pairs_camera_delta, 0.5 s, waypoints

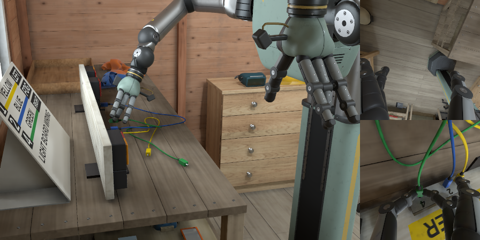R -221 -8 1464, -40 90 -16, 31 -4 -95, 7, tips 0 -14 143, 23 80 145, 0 11 145, -23 78 145. L 194 -24 715, -1 94 34, -40 -31 86, 126, tips 0 76 145, 23 -101 130, 0 -74 147, -23 -101 130. Base. Camera 541, 1 -94 -34

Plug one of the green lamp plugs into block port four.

R: position x=-4 y=+0 z=-1 grip=-7 thumb thumb_x=+0 thumb_y=+19 thumb_z=-10 index index_x=+0 index_y=+0 index_z=+0 middle middle_x=+0 middle_y=-31 middle_z=-18 ring ring_x=+0 ring_y=+0 ring_z=+0 | L: thumb thumb_x=+0 thumb_y=+0 thumb_z=+0 index index_x=+0 index_y=-2 index_z=-2 ring ring_x=+0 ring_y=-2 ring_z=-2 | base forward=+0 left=+0 turn_left=+0.0
